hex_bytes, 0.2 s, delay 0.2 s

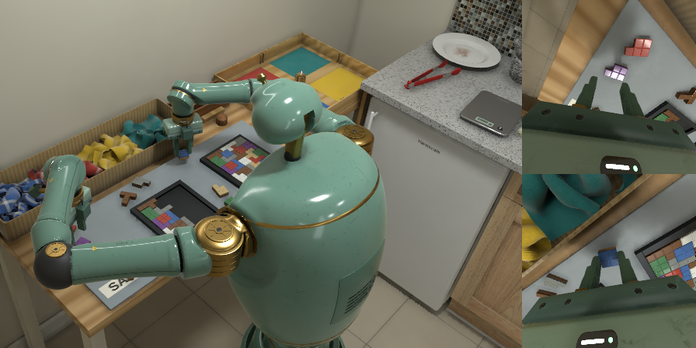R -145 1159 1379, -1 100 0, 90 1 44, 31. L -377 1129 991, 0 100 0, 32 0 95, 42. Base. Camera 1215, 6 67 74, 100 -9 0

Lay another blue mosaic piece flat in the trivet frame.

6826CA7DC7FE7FB71DBEC8008008008008008009E7800800800
